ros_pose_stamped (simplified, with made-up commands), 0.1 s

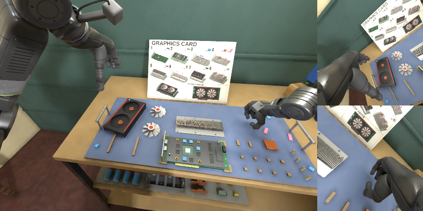R 590 -292 52, -1 0 -100, 99 15 -1, 11, tips 18 29 106, 18 66 108, 6 43 74, -10 40 66, -22 39 60. L 488 208 303, 0 0 -100, -100 0 0, 96, tips 15 12 123, 21 -106 124, 4 -106 125, -13 -107 122, -28 -104 102. Base. Camera 146 12 517, 73 12 -68, 14 -99 -2
right_pose: {position: {x: 0.5901, y: -0.2922, z: 0.0524}, orientation: {x: -0.652, y: -0.758, z: 0.002, w: 0.003}}
right_gripper: {position: 0.0107}
right_thumb: {thumb_x: 0.0178, thumb_y: 0.0287, thumb_z: 0.1061}
right_index: {index_x: 0.0176, index_y: 0.0657, index_z: 0.1076}
right_middle: {middle_x: 0.0062, middle_y: 0.0432, middle_z: 0.0738}
right_ring: {ring_x: -0.0103, ring_y: 0.0402, ring_z: 0.0660}
right_little: {little_x: -0.0217, little_y: 0.0387, little_z: 0.0598}
left_pose: {position: {x: 0.4882, y: 0.2079, z: 0.3027}, orientation: {x: 0.707, y: -0.707, z: 0.000, w: 0.001}}
left_gripper: {position: 0.0960}
left_thumb: {thumb_x: 0.0150, thumb_y: 0.0120, thumb_z: 0.1231}
left_index: {index_x: 0.0211, index_y: -0.1056, index_z: 0.1242}
left_middle: {middle_x: 0.0040, middle_y: -0.1062, middle_z: 0.1253}
left_ring: {ring_x: -0.0126, ring_y: -0.1069, ring_z: 0.1215}
left_little: {little_x: -0.0282, little_y: -0.1044, little_z: 0.1022}
base: {forward: 0.0000, left: 0.0000, turn_left: 0.000}

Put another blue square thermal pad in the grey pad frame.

right_pose: {position: {x: 0.6260, y: -0.3467, z: 0.0519}, orientation: {x: -0.635, y: -0.772, z: -0.001, w: 0.001}}
right_gripper: {position: 0.0108}
right_thumb: {thumb_x: 0.0177, thumb_y: 0.0290, thumb_z: 0.1062}
right_index: {index_x: 0.0176, index_y: 0.0651, index_z: 0.1075}
right_middle: {middle_x: 0.0062, middle_y: 0.0436, middle_z: 0.0735}
right_ring: {ring_x: -0.0103, ring_y: 0.0402, ring_z: 0.0655}
right_little: {little_x: -0.0214, little_y: 0.0386, little_z: 0.0598}
left_pose: {position: {x: 0.4883, y: 0.2081, z: 0.3027}, orientation: {x: 0.707, y: -0.707, z: -0.001, w: 0.000}}
